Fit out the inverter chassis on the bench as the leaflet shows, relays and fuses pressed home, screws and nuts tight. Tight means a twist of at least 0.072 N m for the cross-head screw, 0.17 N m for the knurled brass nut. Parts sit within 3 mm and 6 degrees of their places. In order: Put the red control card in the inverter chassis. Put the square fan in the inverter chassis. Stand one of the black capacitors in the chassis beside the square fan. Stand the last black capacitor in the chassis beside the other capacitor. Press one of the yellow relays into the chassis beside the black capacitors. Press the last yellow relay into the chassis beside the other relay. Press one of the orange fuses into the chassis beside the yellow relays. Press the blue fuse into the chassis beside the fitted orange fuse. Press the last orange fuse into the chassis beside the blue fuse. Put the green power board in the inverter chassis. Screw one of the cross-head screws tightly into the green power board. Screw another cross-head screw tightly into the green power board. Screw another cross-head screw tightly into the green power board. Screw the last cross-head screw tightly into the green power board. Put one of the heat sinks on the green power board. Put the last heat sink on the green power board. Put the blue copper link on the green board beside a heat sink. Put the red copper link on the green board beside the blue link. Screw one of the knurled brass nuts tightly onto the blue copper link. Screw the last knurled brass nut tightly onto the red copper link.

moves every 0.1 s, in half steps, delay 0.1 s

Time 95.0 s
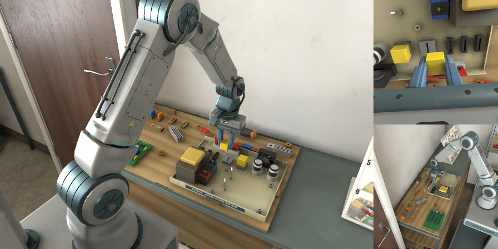C535 R533658440499600501413499550027e495535395

R502522497
hold
R500500500
hold
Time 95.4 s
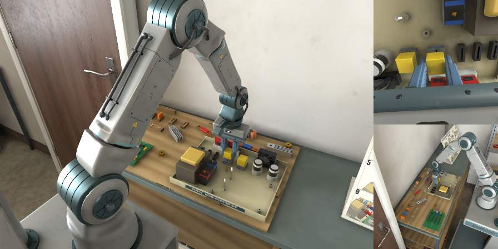C535 R535664438500600500413500550027e497537396

hold
R499500502
R499502502
hold
R502502501
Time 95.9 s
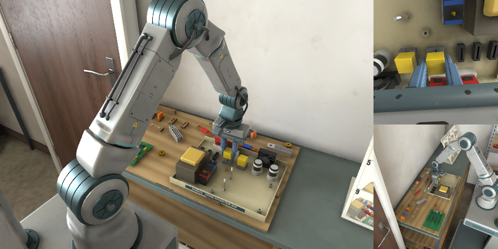C535 R535664438500600500413500550027e497538396

R500502500
R500504500
R500504500
R500506500
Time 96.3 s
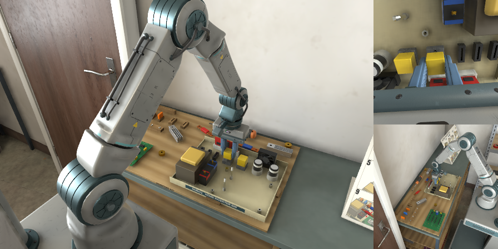C535 R535665438500600500414500550027e497538397

hold
hold
R500502500500498500500
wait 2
R500512500
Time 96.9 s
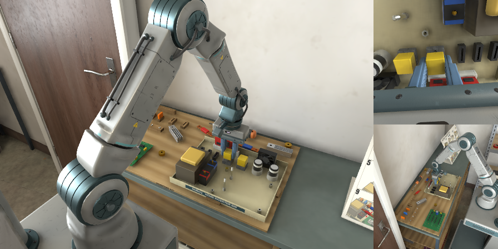C535 R535665438500600500413500550027e498538397

R500520500
R500524500
R500526500
hold
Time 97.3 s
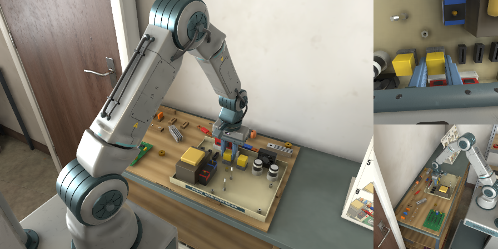C535 R535667438500600500413500550027e498539398

hold
R500506500
R499496502
R499492502
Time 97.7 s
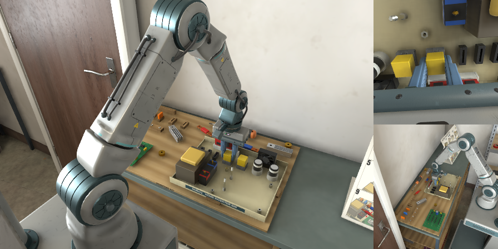C535 R535667438500600500413500550027e499539398

hold
hold
R497496501
R497500501
R497502501
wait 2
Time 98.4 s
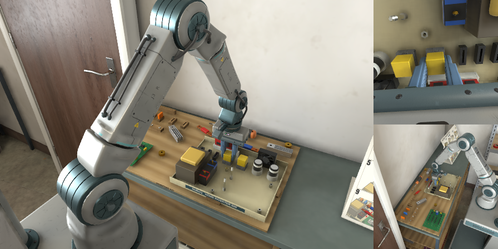C535 R535667438500600500413500550027e498539398

R497502501500500500515
R497502501500500500511
hold
hold
R501500498
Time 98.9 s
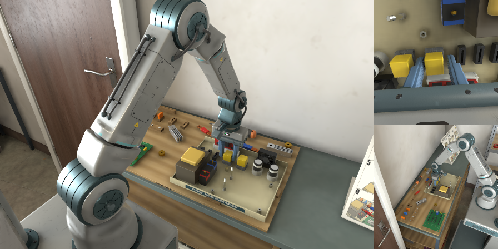C535 R534667438500600500413500550038e498539398

hold
hold
R498480499
R497458501
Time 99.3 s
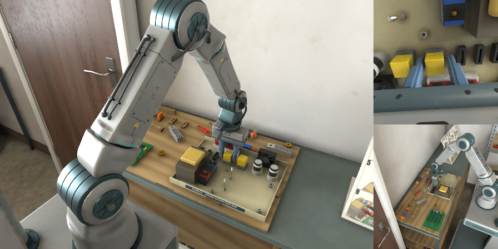C535 R535667438500600500413500550038e498539398

R484438514
R467432531500500500485
R447448552
R434470565
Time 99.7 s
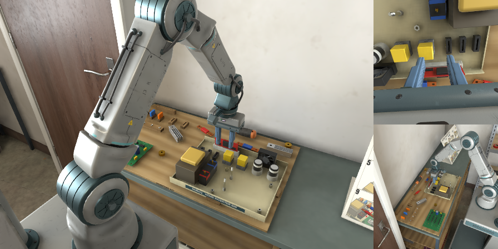C535 R528653445500600500413500550023e489533395

R430488577
R430496581
R429498578
R429498578
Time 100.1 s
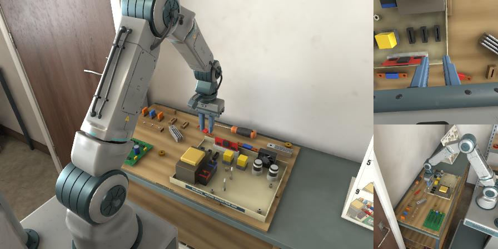C535 R515652459500600500413500550023e484534401

R429500578
R427504577
R427504577502502501500
R427502577
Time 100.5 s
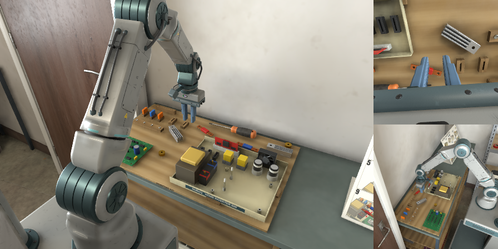C535 R499652476500600500413500550023e478538410

R428502576
R431504575
R432510573
R433518572
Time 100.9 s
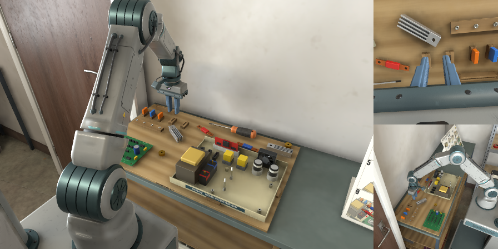C535 R484652493500600500414500551023e471544420

R438530563
R446536554
R463532538
R479522523
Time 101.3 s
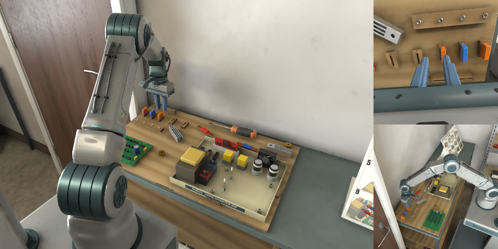C535 R471659506500600500414500551023e465554430

R492510509
hold
hold
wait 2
R503516499
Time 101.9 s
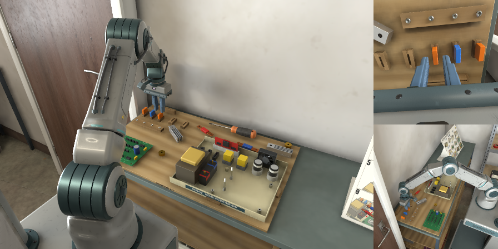C535 R469661508500600500414500551023e463558432

R504532498499498502500
R503538499
R502530501
R500518500
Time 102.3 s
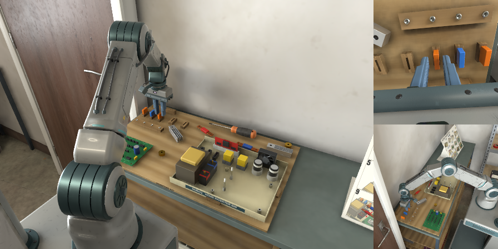C535 R470666508499600500413499550023e464561434

R500506500
hold
hold
R500500500500500500477
hold
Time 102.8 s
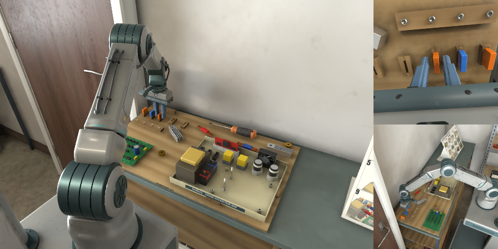C535 R470669508499600500413499550023e464562435

hold
hold
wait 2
R500490500
R500480500
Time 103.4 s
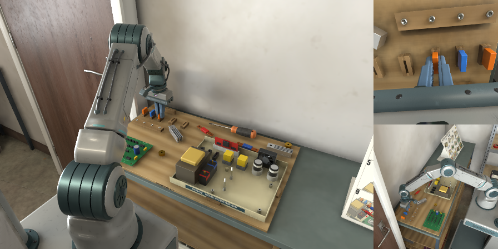C535 R470668508499600500413499550008e464562434

R500476500
R500478500
R502486501
hold
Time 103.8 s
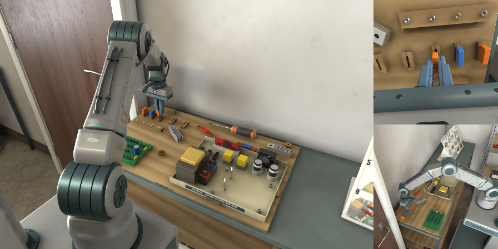C535 R470664508499600500413499550008e464560433

hold
hold
R511494486e513486489
R526486469
R546480448
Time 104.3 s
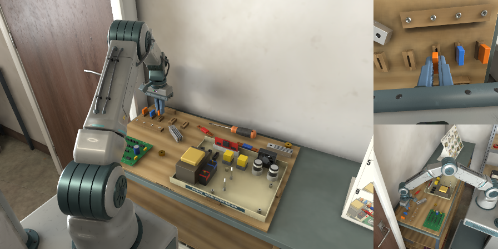C535 R471664507499600500413500550008e465559432

R558480432
R565486425
R568494422
R569496421
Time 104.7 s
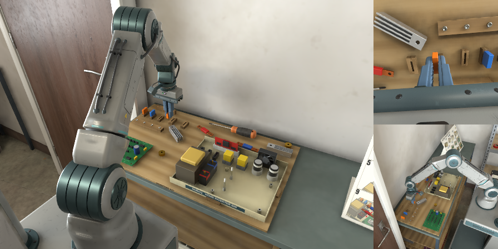C535 R482660494499600500413499550008e471549424

R569496421
R569496421
R569498421
R567500421
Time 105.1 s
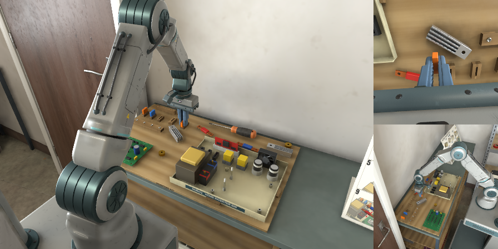C535 R499659474499600500413499550008e480540412

R565500420
R565500420
R568502419
R567506424
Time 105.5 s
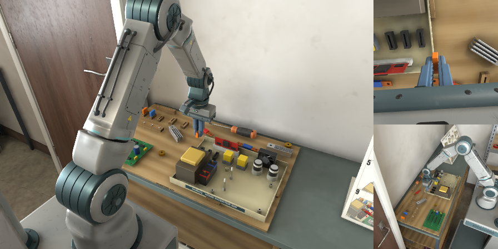C535 R511659459499600500413499550008e485537405

R559510433498502499500
R540518454
R520524475
R508518491
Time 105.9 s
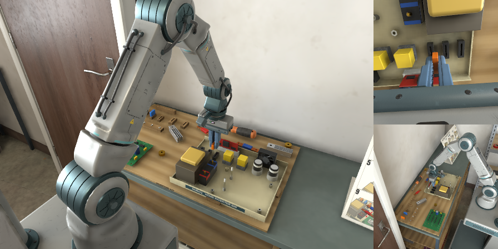C535 R524662445499600500414500551008e493536399

hold
hold
hold
R500502500
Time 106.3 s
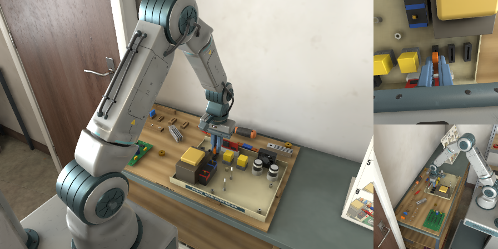C535 R524664444500600499414500551008e493537399

R502506501
R502506501
R500506500
hold
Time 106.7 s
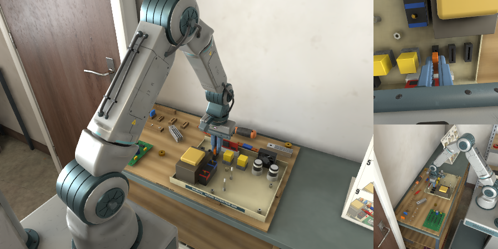C535 R525665444500600499414500551008e493537400

R500504500
R500504500
R500506500
R500506500
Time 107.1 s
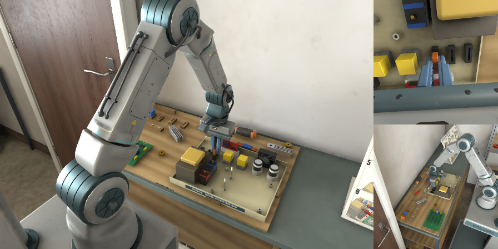C535 R524666444499600499414500551008e494538400

hold
hold
R500512500
R500520500
R500522500
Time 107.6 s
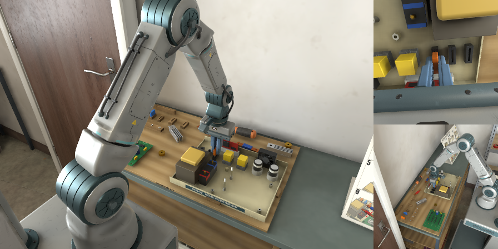C535 R525666444500600500414500551008e494538401

R498524499499500502500
R498520499
R498516499
R498506499
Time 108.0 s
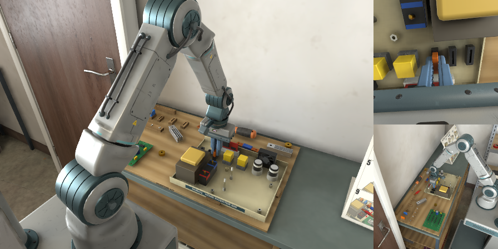C535 R525668444499600500414500551008e495539401

R498494499
R498492499
hold
hold
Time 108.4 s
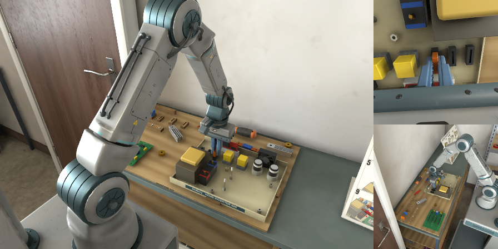C535 R525668444499600499414500551008e494539401

R498498499
R498500499
R498502499
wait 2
R498502499500500500514
R498502499500500500511
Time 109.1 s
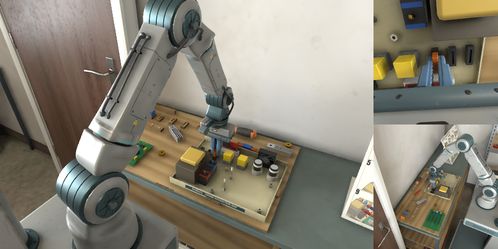C535 R525668444499600499414500551008e494539401

hold
hold
hold
hold
R499478502
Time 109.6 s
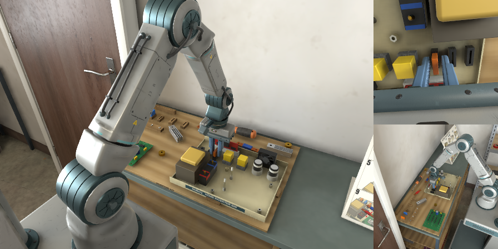C535 R524668444499600499414500551019e494539401

R496456507500500500504
R478442524
R458442547
R438458568
